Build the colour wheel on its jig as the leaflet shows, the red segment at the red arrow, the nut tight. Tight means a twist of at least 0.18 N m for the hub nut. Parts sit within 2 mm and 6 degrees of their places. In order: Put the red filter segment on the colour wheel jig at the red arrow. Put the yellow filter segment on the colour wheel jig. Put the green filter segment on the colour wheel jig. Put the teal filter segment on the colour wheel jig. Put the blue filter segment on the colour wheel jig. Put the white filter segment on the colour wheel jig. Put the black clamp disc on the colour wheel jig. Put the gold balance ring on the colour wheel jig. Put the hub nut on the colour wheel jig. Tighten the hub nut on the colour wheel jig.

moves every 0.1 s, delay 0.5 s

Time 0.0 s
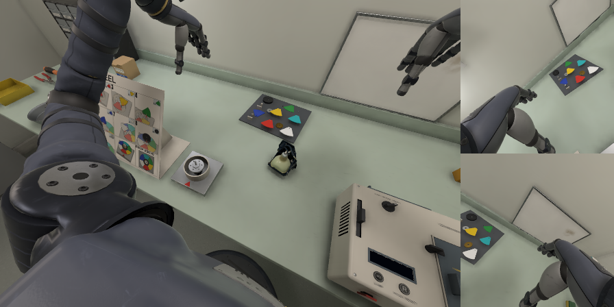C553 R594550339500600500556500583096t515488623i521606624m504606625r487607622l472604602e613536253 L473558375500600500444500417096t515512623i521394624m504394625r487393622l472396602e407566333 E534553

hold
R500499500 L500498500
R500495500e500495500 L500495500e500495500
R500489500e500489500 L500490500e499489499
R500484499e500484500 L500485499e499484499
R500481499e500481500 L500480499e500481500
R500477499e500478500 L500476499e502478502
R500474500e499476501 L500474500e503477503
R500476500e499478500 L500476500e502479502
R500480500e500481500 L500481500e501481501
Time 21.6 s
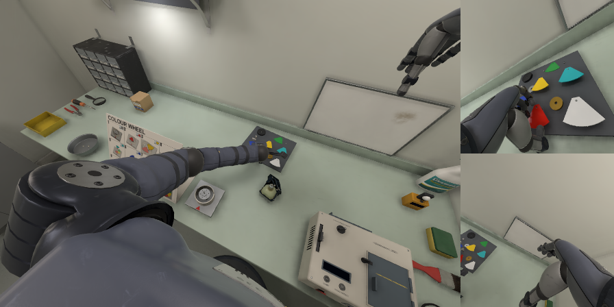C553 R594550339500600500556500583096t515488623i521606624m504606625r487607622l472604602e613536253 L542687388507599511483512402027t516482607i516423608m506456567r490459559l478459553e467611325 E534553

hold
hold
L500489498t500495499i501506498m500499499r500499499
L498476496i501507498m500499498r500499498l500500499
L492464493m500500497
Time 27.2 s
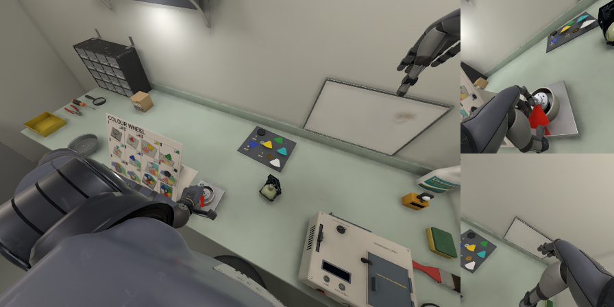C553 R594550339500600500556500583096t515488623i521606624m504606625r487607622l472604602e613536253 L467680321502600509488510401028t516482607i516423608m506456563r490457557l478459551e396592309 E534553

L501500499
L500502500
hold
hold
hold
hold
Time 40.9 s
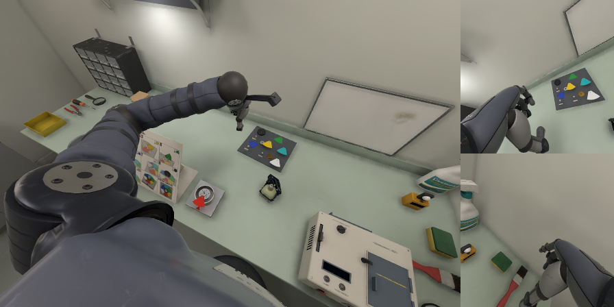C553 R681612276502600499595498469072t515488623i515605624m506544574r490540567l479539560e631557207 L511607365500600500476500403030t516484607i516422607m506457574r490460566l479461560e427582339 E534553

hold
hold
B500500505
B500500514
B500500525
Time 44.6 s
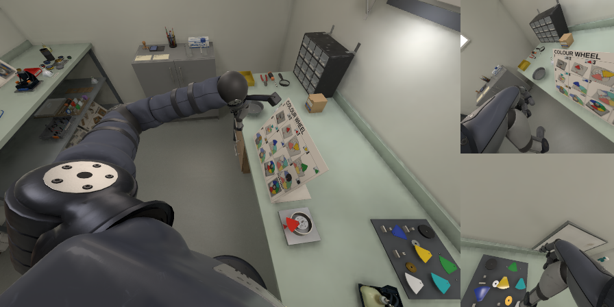C553 R681612275500600500593500464072t515488623i515605624m506544574r490540567l479539560e631557207 L511607365500600500476500403030t516484607i516422607m506457574r490460566l479461560e427582339 E534553

E487499
E462498
E428497
E396495
E372494
E360494
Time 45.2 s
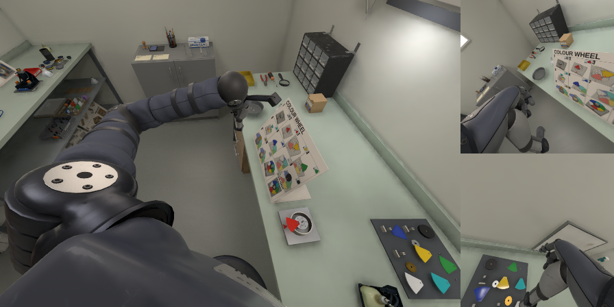C553 R681612275500600500593500464072t515488623i515605624m506544574r490540567l479539560e631557207 L511607365500600500476500403030t516484607i516422607m506457574r490460566l479461560e427582339 E534553

E363494
E381495
E411496
E447497
hold
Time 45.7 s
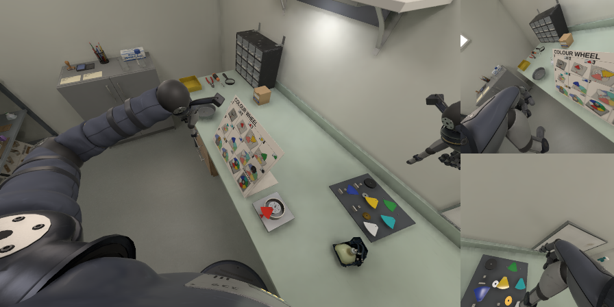C552 R651613340500600500600500502072t515488623i515605624m506544574r490540567l479539560e631557258 L460607359500600500514500401030t516484607i516422607m506457574r490460566l479461560e392583304 E512552

hold
hold
hold
hold
hold
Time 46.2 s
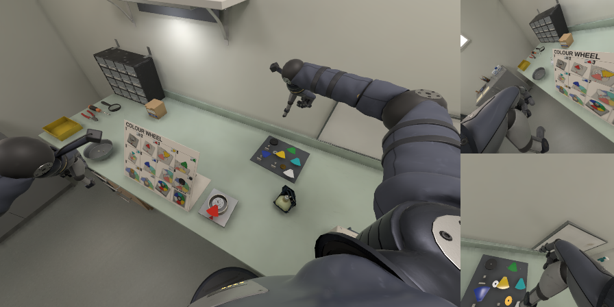C550 R565613406500600500582500557072t515488623i515605624m506544574r490540567l479539560e594558327 L395608315500600500567500426030t516484607i516422607m506457574r490460566l479461560e370583232 E478550

hold
R500504500e500504500 L500503500e500504500
R500509500e500510500 L500509500e500510500
R500516500e500516500 L500516500e500516500
R500521500e500520500 L500521500e500520499
R500526500e500522500 L500526500e500522498
R500525500e500522500 L500525500e500522499
R500522500e500522500 L500522500e500522500
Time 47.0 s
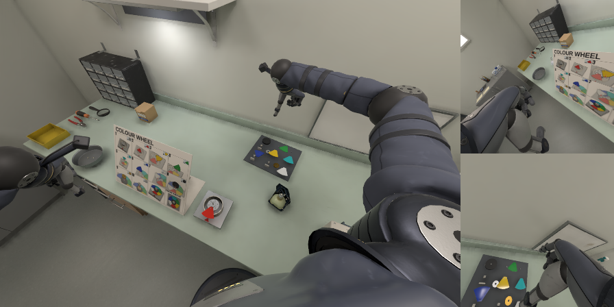C550 R560613408500600500580500560072t515488623i515605624m506544574r490540567l479539560e590558330 L392608312500600500569500428030t516484607i516422607m506457574r490460566l479461560e370583228 E476550

R500520500e500521500 L500520500e500521500
R500520499e500521500 L500520500e500521500
R500521500e500521500 L500521500e500521500
R500521500e500521500 L500521500e500521500
R500520500e500521500 L500521500e500521500
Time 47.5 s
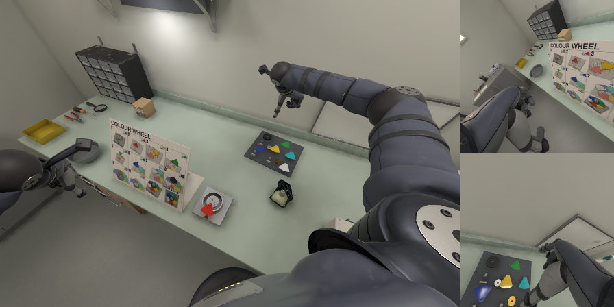C550 R560615408500600500580500560072t515488623i515605624m506544574r490540567l479539560e590559330 L393609312500600500569500428030t516484607i516422607m506457574r490460566l479461560e370584227 E476550

R500520500e500521500 L500520500e500521500
R500520500e500520500 L500519499e500520500
R500520500e500520500 L500520499e500520500
R500520499e500521500 L500521500e500521500
R500519499e501520500 L500520500e500521500
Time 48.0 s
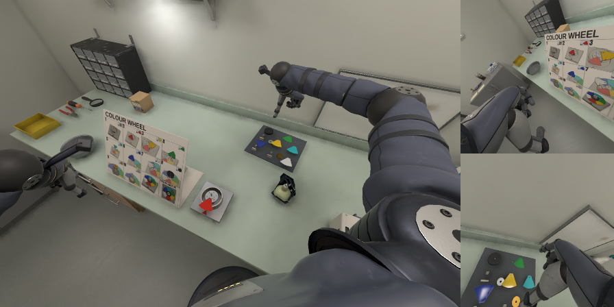C550 R560615408500600500580500560072t515488623i515605624m506544574r490540567l479539560e590559330 L393609312500600500569500428030t516484607i516422607m506457574r490460566l479461560e370584227 E476550

R500518500e500520500 L500518500e500520501
R500515500e500519500 L500515500e499518502
R500510500e500513500 L500509500e499513502
hold
hold
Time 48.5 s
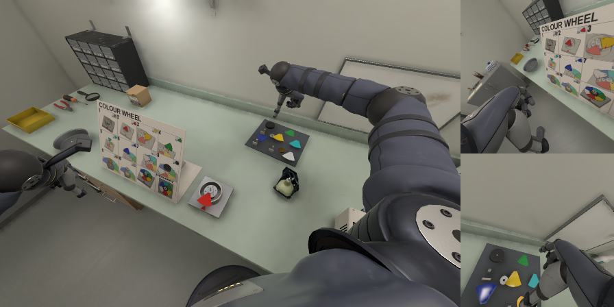C550 R560615408500600500580500560072t515488623i515605624m506544574r490540567l479539560e590559330 L393609312500600500569500428030t516484607i516422607m506457574r490460566l479461560e370584227 E476550

hold
hold
R500501500
R501500500t500505501i500489501 L500501500
R504499499t500512501i500483499
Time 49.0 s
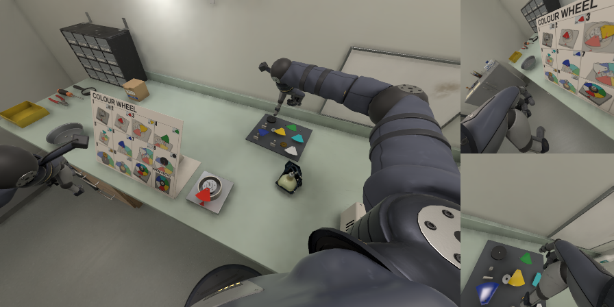C550 R560613408500600500580500560072t515488623i515605624m506544574r490540567l479539560e591557329 L392607312500600500569500428030t516484607i516422607m506457574r490460566l479461560e370583227 E476550

R505504499i500484497
R505522500t500511499i500486487
R504540500500501500500t500510493i500489484
R502546500t500513486i500497492
R501542499t501512485i500498496
R500535499t500512497i501493497m500500499r500501498l500500499
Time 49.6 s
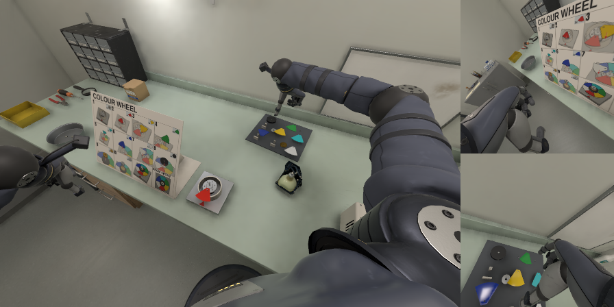C550 R560613408500600500580500560061t515493624i515595625m506544574r490540567l479539560e591558329 L393607312500600500569500428030t516484607i516422607m506457574r490460566l479461560e370583228 E476550

R501529500t500499501i501498497m500499500r500500499l500501500
R501523500t499500499i500499500l500501500e495505502
R500518500t500499494i499504500m500500501l500500501e495504502
R500512501t500501494
R500507500i500501499
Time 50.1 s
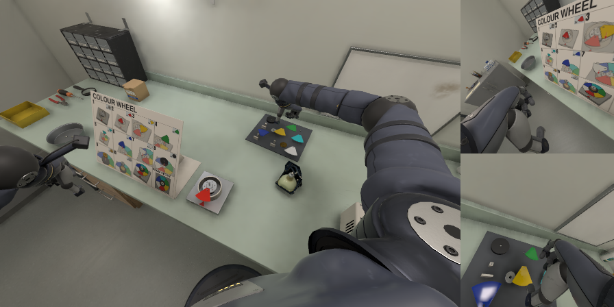C550 R562629407500600500581500559036t516511615i515580611m506544574r490540567l479539560e590564329 L393607312500600500569500428030t516484607i516422607m506457574r490460566l479461560e370583227 E476550

Ri500500499
hold
R500500500
hold
hold
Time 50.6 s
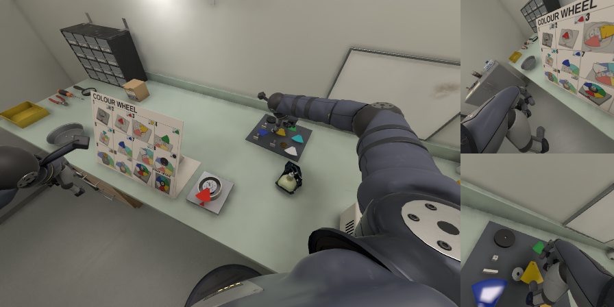C550 R562643408500600500581500559030t516516608i516578608m506543575r490540566l479539560e587569330 L393608312500600500569500428030t516484607i516422607m506457574r490460566l479461560e370583227 E476550

Rt500498502i500502503
hold
R499500499
R499503499
R500507499
R500508499
R500508499
R500506500
R499504500
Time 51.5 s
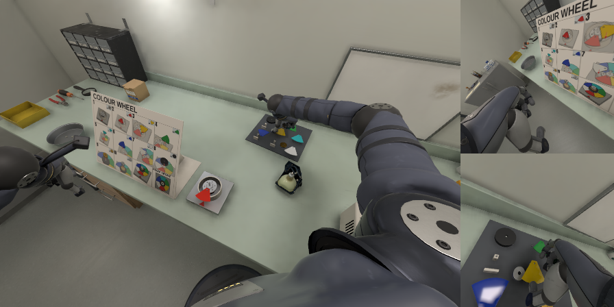C550 R562644407500600500581500559033t516514609i516580610m506544575r490540566l479539560e587569330 L393608312500600500569500428030t516484607i516422607m506457574r490460566l479461560e370583228 E476550

R499502500
hold
hold
Rt500501498i500498497
Rt500502500i500498500m500500499l500500499
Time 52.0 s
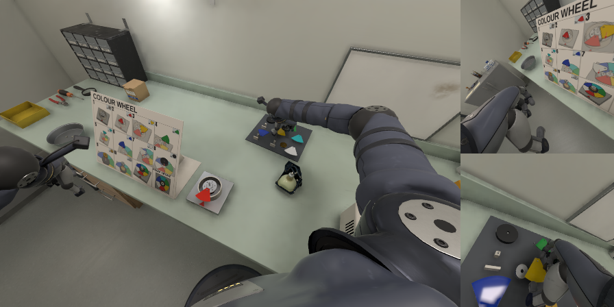C550 R562647407500600500581500559033t516514609i516580610m506544575r490540566l479539560e586571330 L393608312500600500569500428030t516484607i516422607m506457574r490460566l479461560e370583227 E476550

Rt500501499i500499499
Rt501505498i501495499
Ri501496498
Ri500501500
Rt499500501i499500500
Rt499500501i500498500m500500497r500500498l500500498
